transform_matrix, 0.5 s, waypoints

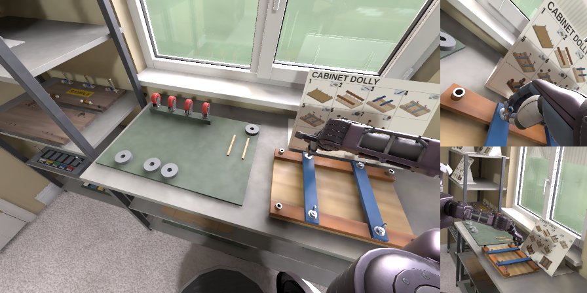R 424 -434 79, 0 0 -100, 71 -70 0, 8, tips 13 30 104, 21 50 105, 6 50 105, -8 36 47, -18 35 43. Base. Head -15 49. Camera 126 -23 561, 63 -17 -75, -26 -97 0
matrix: 0.701 0.713 0.001 0.424 0.713 -0.701 0.001 -0.434 0.002 0.000 -1.000 0.079; gripper: 0.008; thumb: 0.013 0.030 0.104; index: 0.021 0.050 0.105; middle: 0.006 0.050 0.105; ring: -0.008 0.036 0.047; little: -0.018 0.035 0.043
base: 0.000 0.000 0.000
head: -0.261 0.854

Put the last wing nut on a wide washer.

matrix: 0.699 0.716 0.004 0.424 0.716 -0.699 0.001 -0.434 0.004 0.002 -1.000 0.071; gripper: 0.000; thumb: 0.015 0.046 0.098; index: 0.018 0.039 0.100; middle: 0.005 0.044 0.103; ring: -0.008 0.035 0.047
base: 0.000 0.000 0.001
head: -0.259 0.854
